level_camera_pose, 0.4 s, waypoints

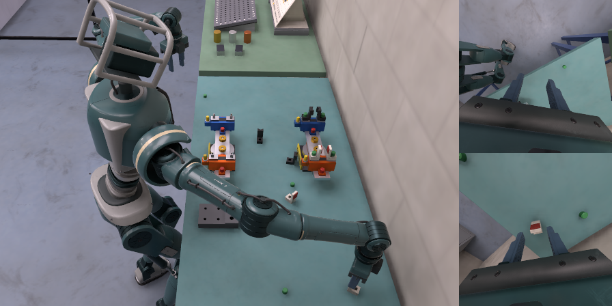R 379 1037 544, 0 100 0, 49 0 87, 46. L -205 880 1395, 1 100 0, 68 0 73, 47. Base. Camera 1110, 1 70 71, 100 -2 0
R595759386500600500549500587046 L449720599501600500568500573047 B500500500

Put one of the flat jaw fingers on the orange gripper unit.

R595770386500600500549500587046
